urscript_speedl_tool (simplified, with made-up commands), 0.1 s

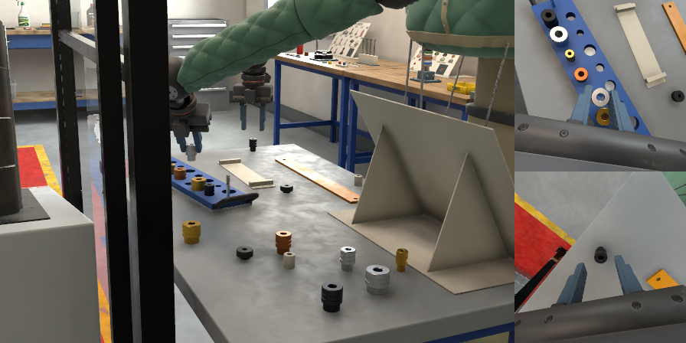R -8 387 1891, 0 100 0, 98 0 -22, 43. L -148 348 1463, 9 82 57, 99 -1 -15, 25. Base. Camera 462, 0 27 96, 100 -1 0

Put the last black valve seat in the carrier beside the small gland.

right: speedl(in_tool([0.000, 0.000, 0.000, 0.00, 0.00, 0.00]), a=5)
right: rq_move(154)
left: speedl(in_tool([-0.059, -0.017, 0.100, 0.00, 0.00, 0.00]), a=5)
left: rq_move(225)
set_base([0.000, 0.000, 0.00])
